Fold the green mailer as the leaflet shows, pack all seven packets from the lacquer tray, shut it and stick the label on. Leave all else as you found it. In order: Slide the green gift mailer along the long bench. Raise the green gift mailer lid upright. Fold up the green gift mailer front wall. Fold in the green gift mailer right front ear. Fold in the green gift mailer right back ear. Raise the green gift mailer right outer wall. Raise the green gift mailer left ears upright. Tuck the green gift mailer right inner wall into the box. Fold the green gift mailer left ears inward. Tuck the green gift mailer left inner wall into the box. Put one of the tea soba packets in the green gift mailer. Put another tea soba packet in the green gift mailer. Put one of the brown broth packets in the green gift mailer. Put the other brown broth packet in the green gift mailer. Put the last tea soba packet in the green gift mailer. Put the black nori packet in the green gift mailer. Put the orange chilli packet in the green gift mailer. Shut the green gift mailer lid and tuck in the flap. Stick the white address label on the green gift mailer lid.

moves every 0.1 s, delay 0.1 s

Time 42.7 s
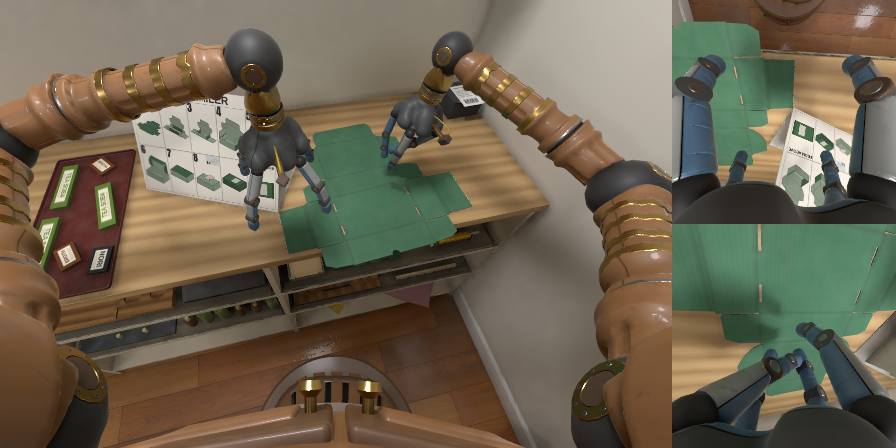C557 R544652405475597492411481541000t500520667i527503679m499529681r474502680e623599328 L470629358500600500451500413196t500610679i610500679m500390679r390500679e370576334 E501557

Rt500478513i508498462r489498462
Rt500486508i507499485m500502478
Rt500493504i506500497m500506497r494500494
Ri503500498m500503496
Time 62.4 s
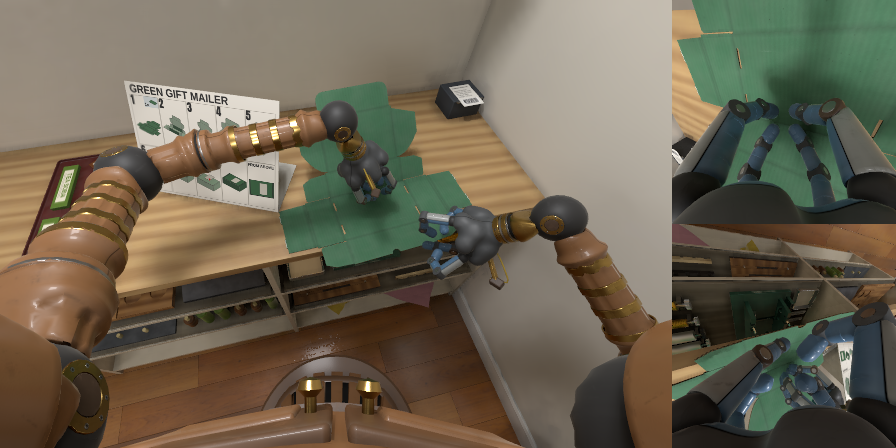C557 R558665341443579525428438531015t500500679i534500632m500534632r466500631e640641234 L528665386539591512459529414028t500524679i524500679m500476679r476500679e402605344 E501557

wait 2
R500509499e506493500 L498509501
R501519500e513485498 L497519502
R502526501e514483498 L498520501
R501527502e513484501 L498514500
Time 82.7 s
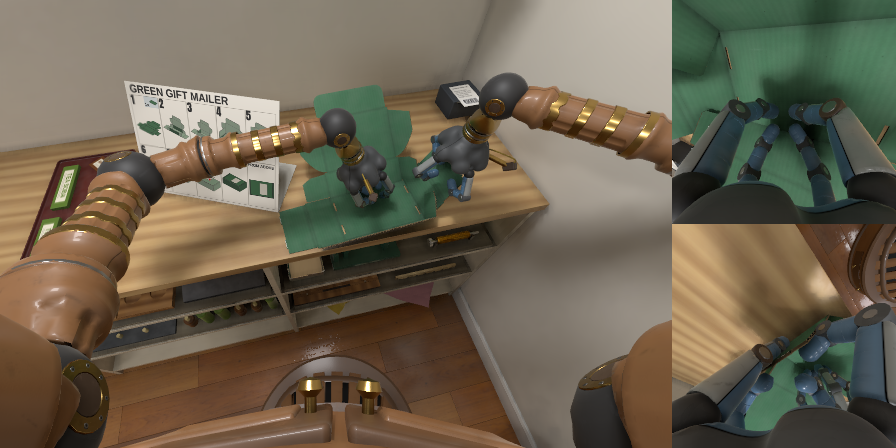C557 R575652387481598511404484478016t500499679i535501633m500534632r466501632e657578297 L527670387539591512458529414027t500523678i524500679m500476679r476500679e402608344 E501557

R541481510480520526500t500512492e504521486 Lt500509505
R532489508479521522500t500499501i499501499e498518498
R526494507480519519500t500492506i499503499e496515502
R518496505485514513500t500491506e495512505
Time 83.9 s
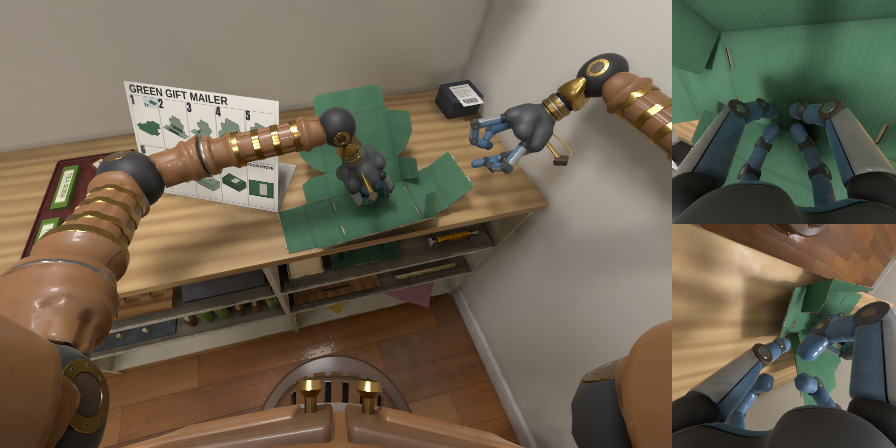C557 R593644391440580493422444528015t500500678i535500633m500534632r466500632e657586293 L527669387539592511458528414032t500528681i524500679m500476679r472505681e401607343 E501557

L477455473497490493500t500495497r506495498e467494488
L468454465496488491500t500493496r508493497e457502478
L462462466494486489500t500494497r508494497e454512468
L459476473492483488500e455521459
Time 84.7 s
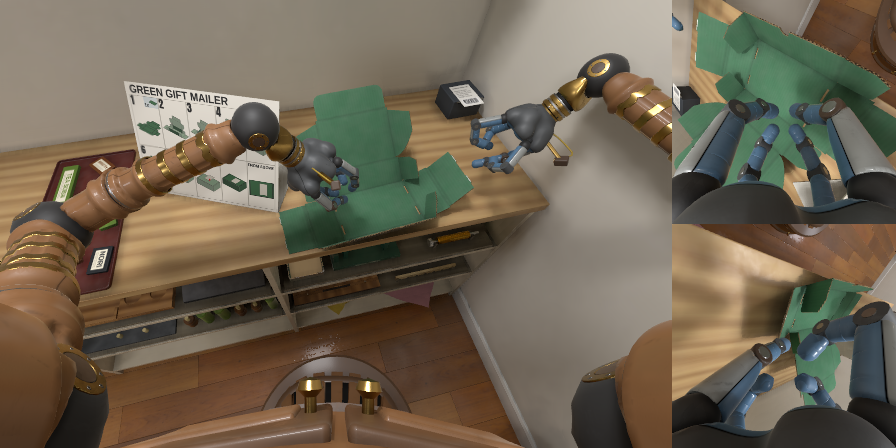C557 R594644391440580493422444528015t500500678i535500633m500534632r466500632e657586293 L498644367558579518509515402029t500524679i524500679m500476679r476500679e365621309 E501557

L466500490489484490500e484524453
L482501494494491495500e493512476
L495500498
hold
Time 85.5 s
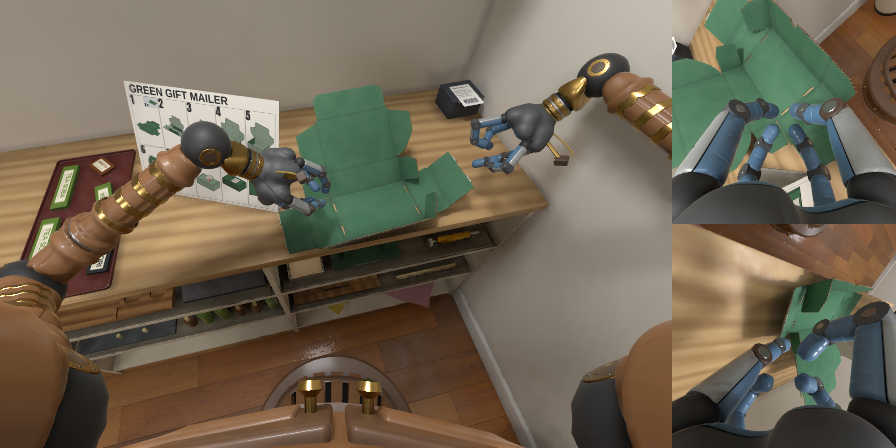C557 R594644391440580493422444528015t500500678i535500633m500534632r466500632e657586293 L487644364564574520529500404036t500529678i521500679m500474679r474500679e360627296 E501557

Lt500524506i495500500m500484505r493500500
Lt500525504m500484504r493500499
Lt500525502m500484503r492500500
Lt500525500m500484502r491500500
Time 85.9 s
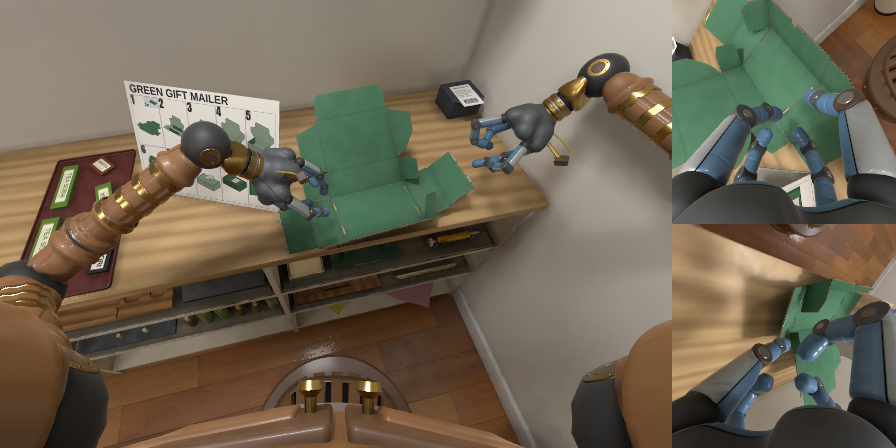C557 R594644391440580493422444528015t500500678i535500633m500534632r466500632e657586293 L487644364564574520529500404078t500555684i516500679m500458684r466500678e360627296 E501557

Lt500525498m500484502r490500501
Lt500525496m500483501r491500501
Lt500525495m500483501
Lt500525493m500483500
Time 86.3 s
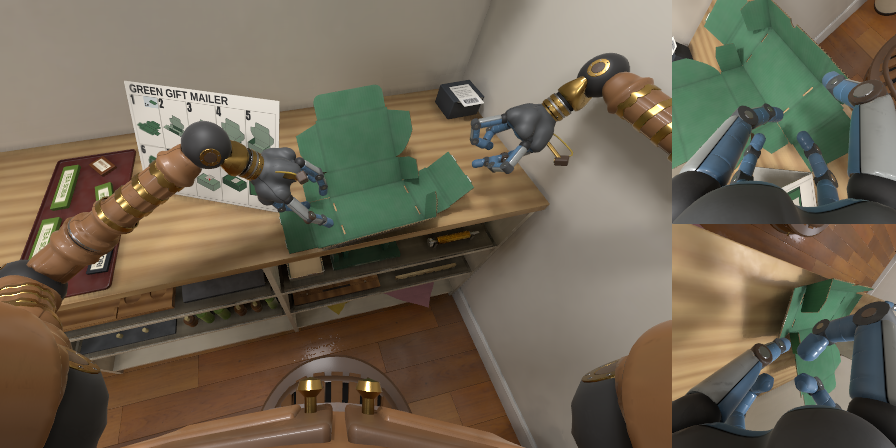C557 R594644391440580493422444528015t500500678i535500633m500534632r466500632e657586293 L487644364564574520529500404137t500592682i515500679m500435686r454500679e360627296 E501557

Lt500524491m500483499r499500500
L499500499t500524489m500483498
Lt500523487m500483497
R499500499e498498503 L499501499t500518490m500483497e501499498
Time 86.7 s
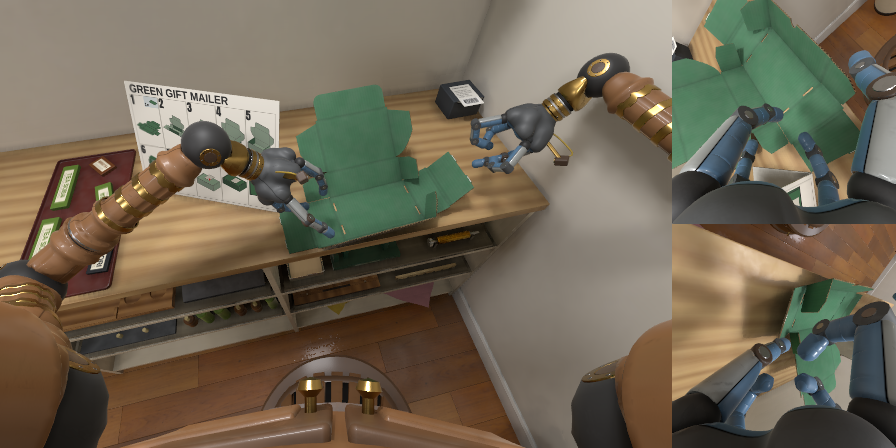C557 R594644391440580493422444528015t500500678i535500633m500534632r466500632e657586293 L487644364564574520529500404183t500620673i515500679m500417686r453500679e360627296 E501557

Re497496503 Lt500512493m500483496e502496496
Re497495503 Lt500508495m500484495e502494495
Re497495502 Lt500508495m500485494e502493495
Re497493502 Lt500507495m500486494e503492494
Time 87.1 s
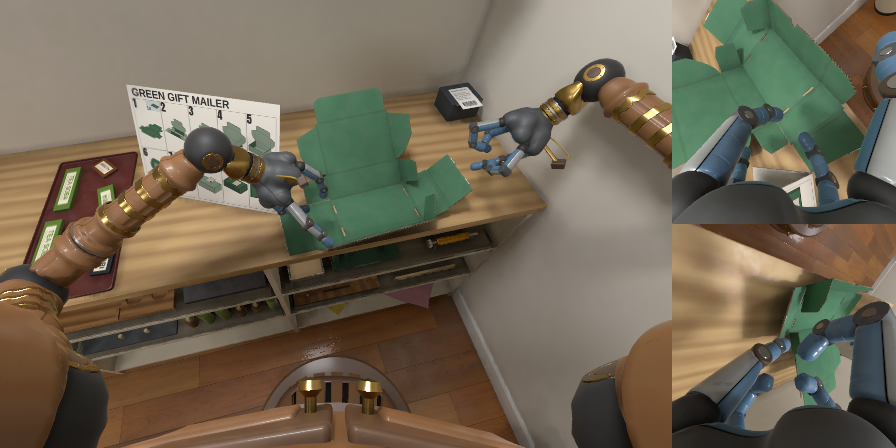C557 R594647391440580493422444528015t500500678i535500633m500534632r466500632e657588293 L487648364564574520529500404196t500639661i515500679m500396682r453500679e361629295 E501557

Re496492503 Lt500507495m500486494e503491493
Re496491503 Lt500506494m500487493e503489492
Re495490503 Lt500504496m500489494e503488492
Re495490503 Lm500490494e503487492
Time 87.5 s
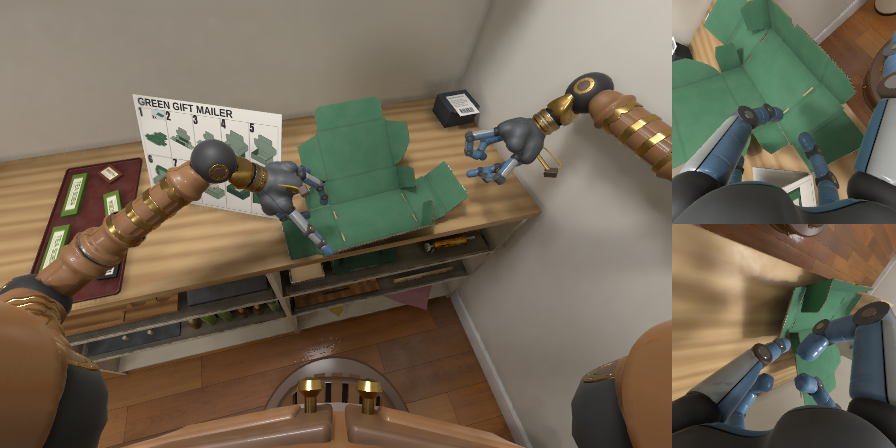C557 R594656391440580493422444528015t500500678i535500633m500534632r466500632e655592293 L487657364564574520529500404196t500650653i515500679m500377673r453500679e362632290 E501557

Re495490503 Lm500490493e503487493
Re495490503 Lm500491494e503487493
Re495490503 Lm500492493e504488494
Re495491503 L499499499m500493494e503488495
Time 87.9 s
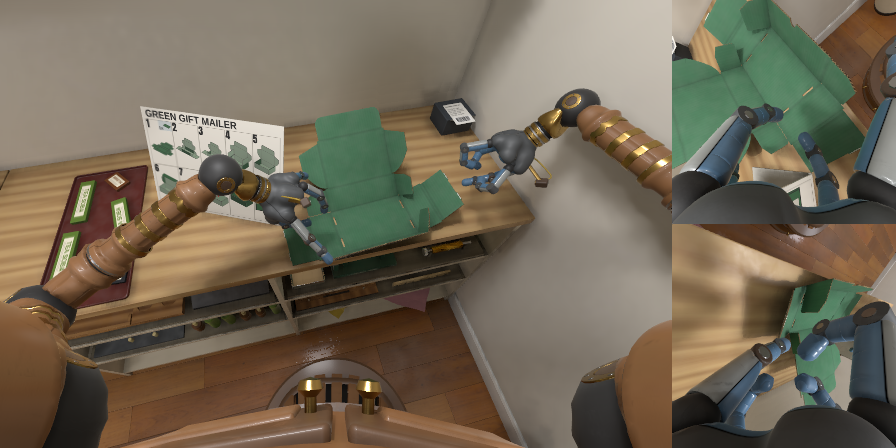C557 R594664391440580493422444528015t500500678i535500633m500534632r466500632e654597293 L487665364564574520529500404196t500650653i515500679m500367666r453500679e362636287 E501557

Re496492503 Le503489496
Re496493503 Le503490497
R499498499e497494503 L499499499e502492498
Re497496503 L499498499e502494499
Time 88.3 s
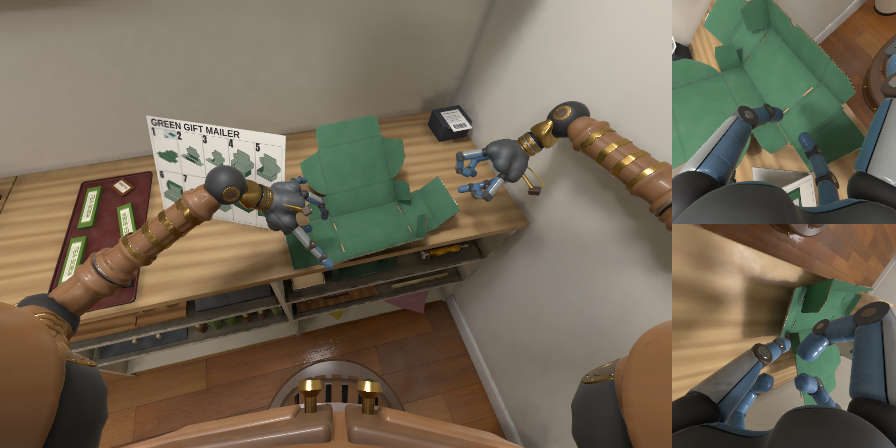C557 R594672391440580493422444528015t500500678i535500633m500534632r466500632e653600294 L487672364564574520529500404196t500650653i515500679m500361661r453500679e364639284 E501557

Le502497500
hold
hold
L498503499499500499500
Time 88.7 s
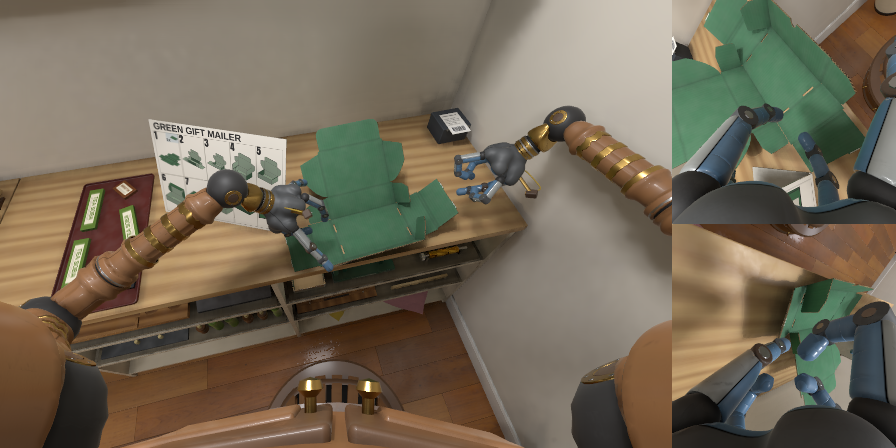C557 R594673391440580493422444528015t500500678i535500633m500534632r466500632e652601294 L487674364564574520529500404196t500650653i515500679m500361661r453500679e364640283 E501557

L496522502497500494500
L495541505494500489500
L496540504494499489500
L499529502496499492500
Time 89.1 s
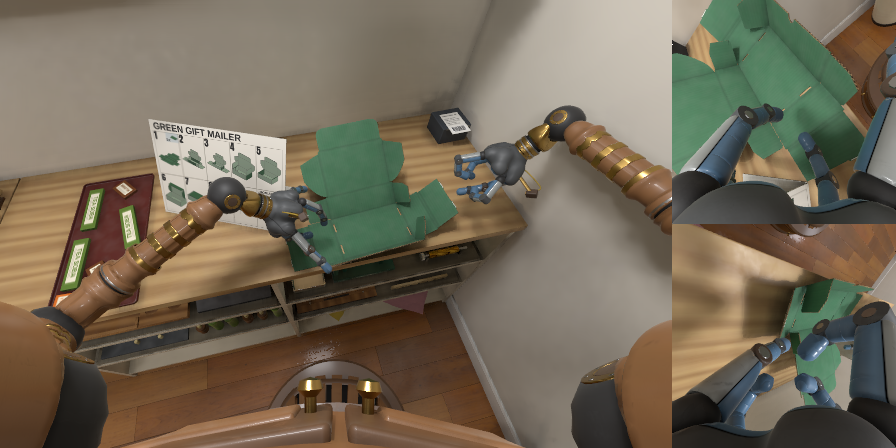C557 R594673391440580493422444528015t500500678i535500633m500534632r466500632e652601294 L486686366571568515529491405196t500650653i514500679m500361661r453500679e367645276 E501557

L508518503498500496500e510507503
L516510504498500499500
L520506504
L521504504
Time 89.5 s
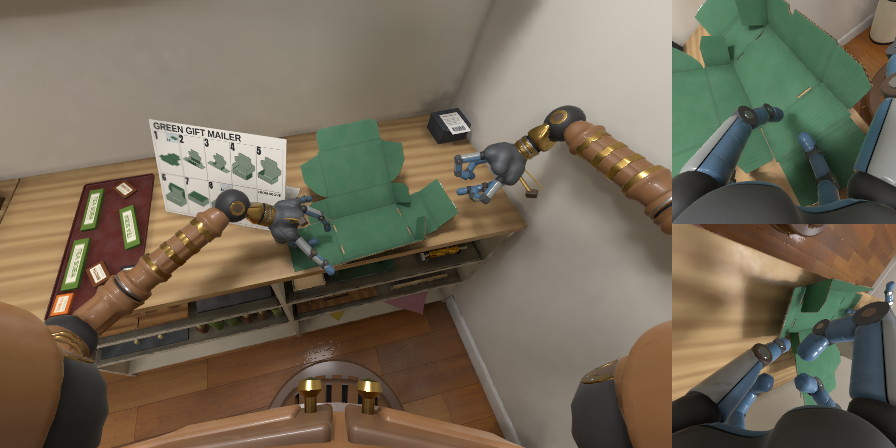C557 R594673391440580493422444528015t500500678i535500633m500534632r466500632e652601294 L490693367575565513528486405196t500650653i514500679m500361661r453500679e370648278 E501557

L519503504
L517503504r496499502
L513503502r493498503
L509504500r490498503
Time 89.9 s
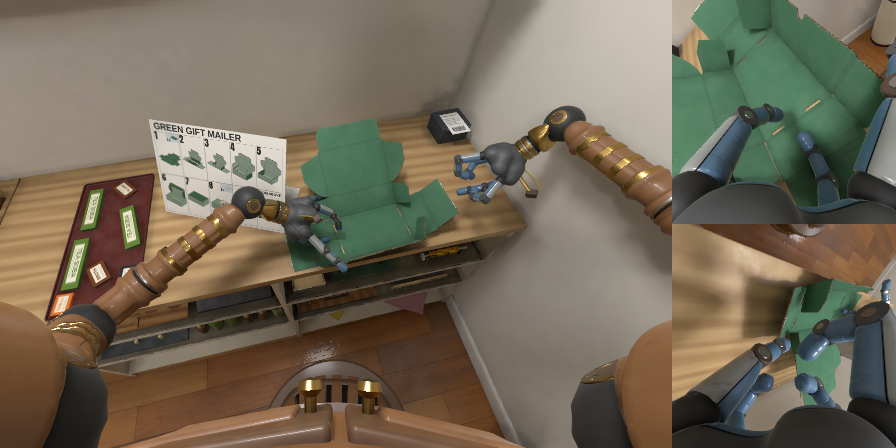C557 R594673391440580493422444528015t500500678i535500633m500534632r466500632e652601294 L498694370574566512529486405196t500650653i514500679m500361661r456501678e376650284 E501557

Lr487497503
Lr485497502
Lm500498499r486497502
Lm500497499r487497502
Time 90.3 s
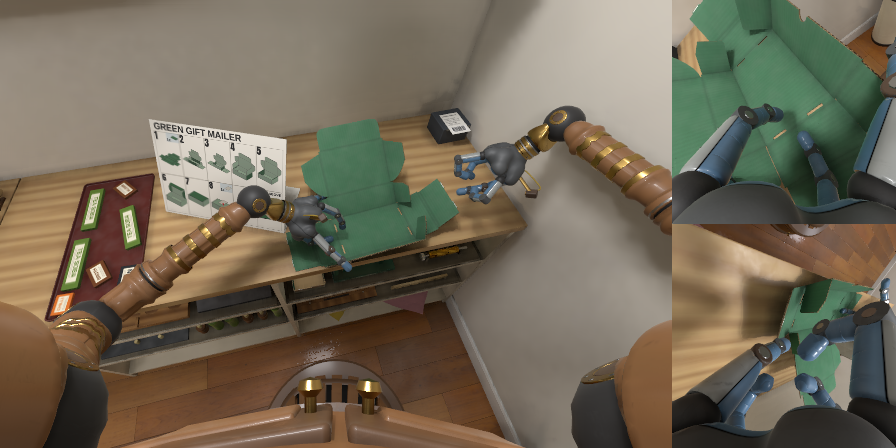C557 R594673391440580493422444528015t500500678i535500633m500534632r466500632e652601294 L500694370574567512529486405196t500650653i514500679m500361661r455500679e377650285 E501557

Lm500502502r487497502
Lm500514510r487497501
hold
Lm500515509r487497501
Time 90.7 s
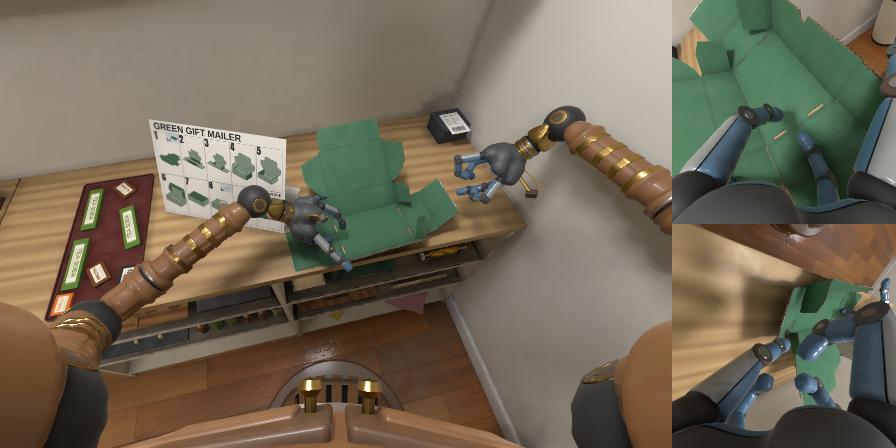C557 R594673391440580493422444528015t500500678i535500633m500534632r466500632e652601294 L500694370573567513529486405196t500650653i514500679m500363663r455500679e377650285 E501557

Lm499515509r486496502
Lm498515509r485495503
Lm497515509r485493503
Lm496515508r485492502
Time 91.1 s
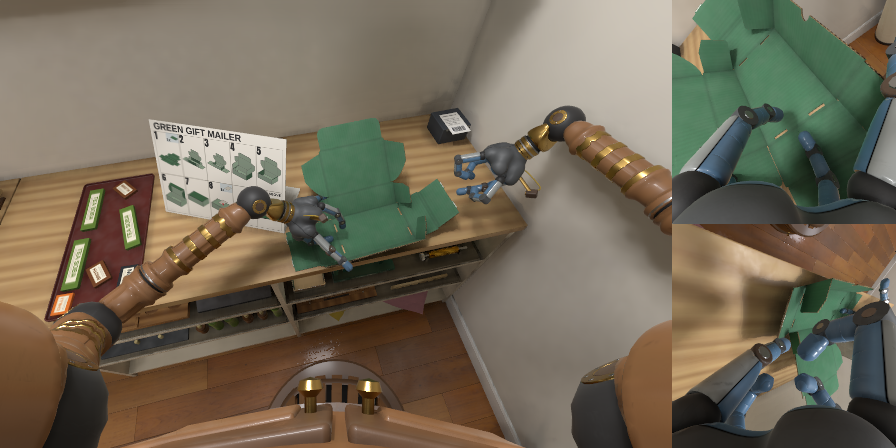C557 R594673391440580493422444528015t500500678i535500633m500534632r466500632e652601294 L500694370574566514530487405196t500650653i514500679m501367666r454502679e377650284 E501557

Lr485490502
hold
hold
hold
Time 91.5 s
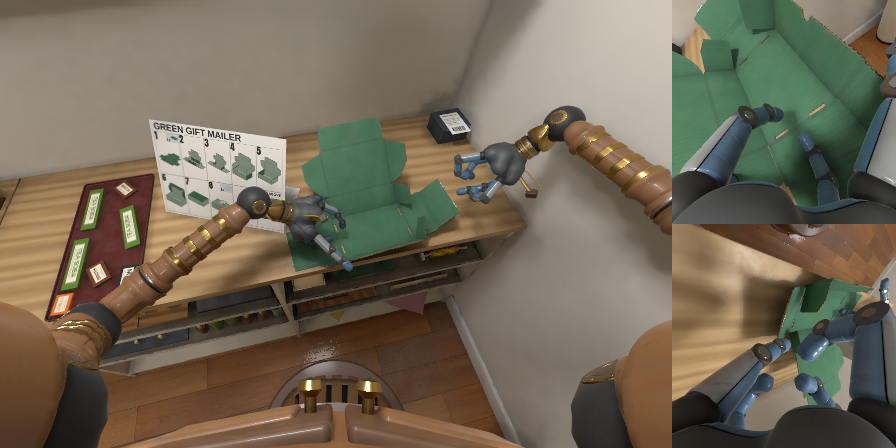C557 R594673391440580493422444528015t500500678i535500633m500534632r466500632e652601294 L500694370573566515530488406196t500650653i514500679m501370667r453500679e377650284 E501557

L503510494502502498500
L505513491506502498500
L505514491507502498500r499501500
L506514492507502498500r496503501
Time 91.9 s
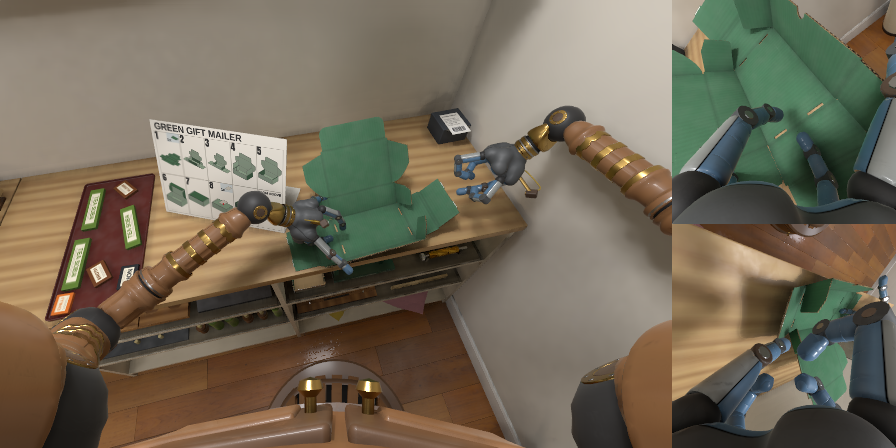C557 R594673392440580493422444528015t500500678i535500633m500534632r466500632e652601295 L500694369572567520530496405196t500650653i514500679m501372668r458498678e377651282 E501557

L506512495504502497500r490505502
Lr484505504
L506509496m497510505r484504504
Lm497511506
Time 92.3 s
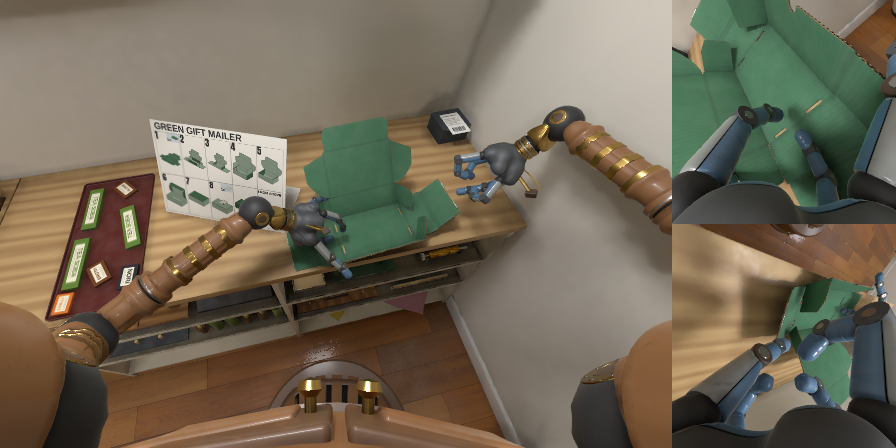C557 R594673392440580493422444528015t500500678i535500633m500534632r466500632e652601294 L500695369571567522529501404196t500650653i514500679m500374669r463501676e377652280 E501557

L506509495499501495500
R500499499 L506508496502501496500
L506507497505501497500
L505507497504501496500
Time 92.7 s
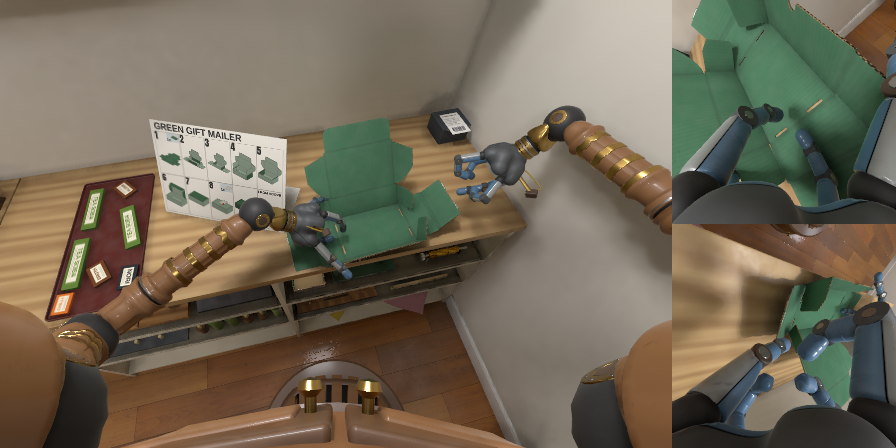C557 R594673391440580493422444528015t500500678i535500633m500534632r466500632e652601294 L501695369570567525528506404196t500650653i514500679m498378672r463504676e377652279 E501557

Lm498507503r487495503
Lm498508504r484491504
Lm497510504r484489504
L503508499m497511505r484489504
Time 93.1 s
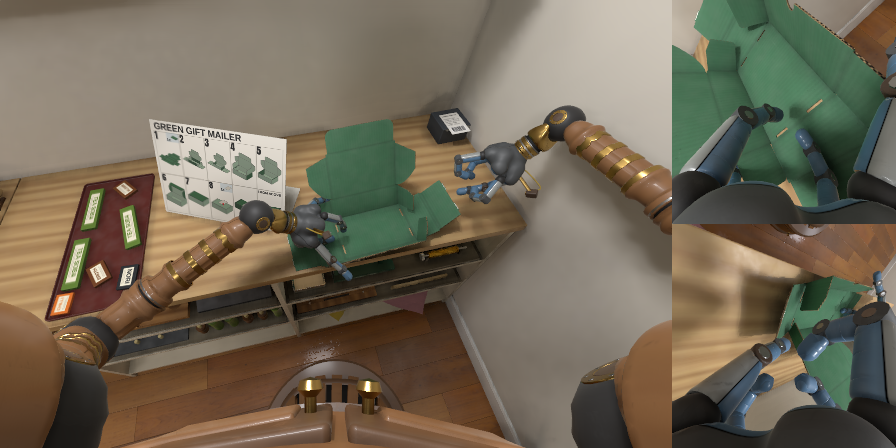C557 R594673392440580493422444528015t500500678i535500633m500534632r466500632e652601295 L501695368570566525528507404196t500650653i514500679m498380673r463501676e377653278 E501557

Lm496512505r484489503
Lm496513505
Lm502507505
Lm503516506r484495504
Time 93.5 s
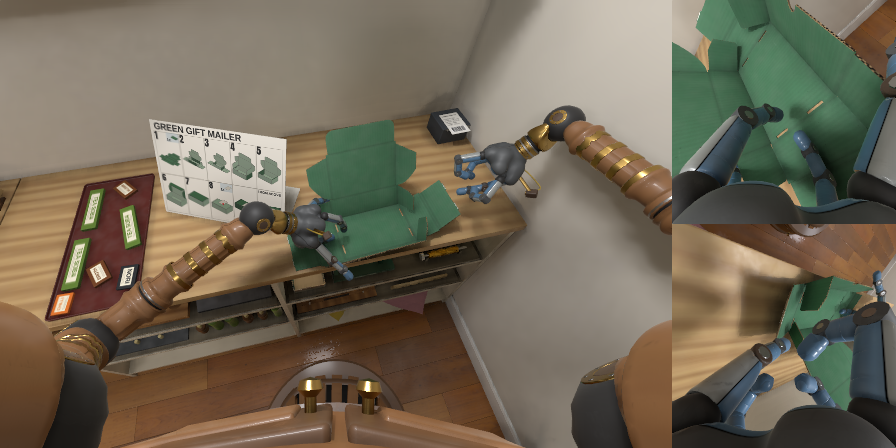C557 R594673392440580493422444528015t500500678i535500633m500534632r466500632e652601295 L501695369571566526529507405196t500650653i514500679m498382674r463497676e377653277 E501557

Lm504516506r484497504
Lr484500504
Lm501510504r484503504
Lm502509503r484505504
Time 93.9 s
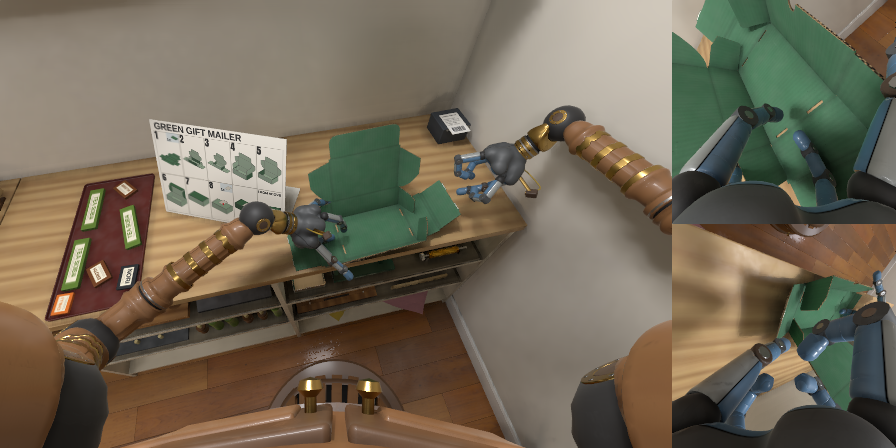C557 R594673392440580493422444528015t500500678i535500633m500534632r466500632e652601295 L501695369571566526529507405196t500650653i514500679m503393678r463498676e377653277 E501557

Lm502510503r484506504
hold
L503507498500501497500
L503507497
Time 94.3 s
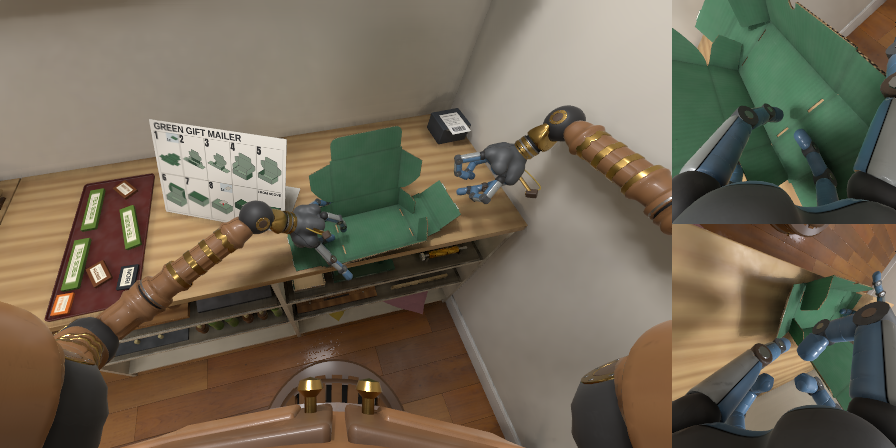C557 R594673391440580493422444528015t500500678i535500633m500534632r466500632e652601294 L501695369571566526528507404196t500650653i514500679m505400680r464501676e377653278 E501557

hold
hold
L506508498496501496500
L509509499493501494500e505500509
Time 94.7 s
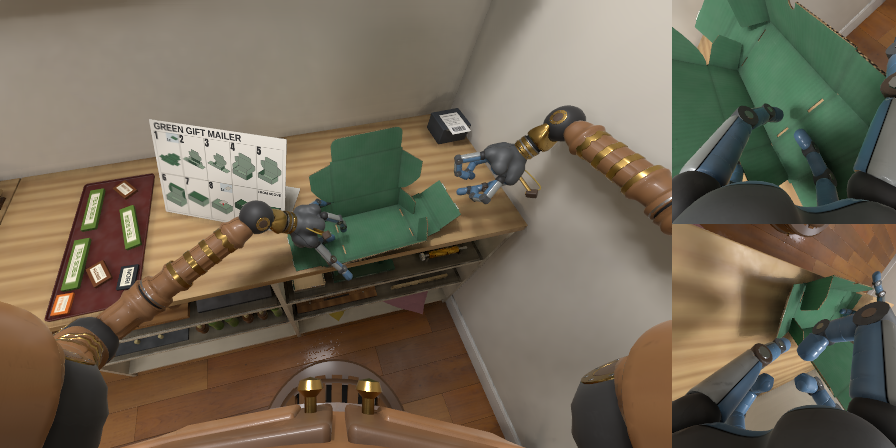C557 R594673391440580493422444528015t500500678i535500633m500534632r466500632e652601294 L501695369571566524528505404196t500650653i514500679m505401680r464500676e377653279 E501557

Lm500503501r486499503e504501506
L505509498498501496500m501506501r484499504
Lm502509502r484497504
Lm502510502r485497504
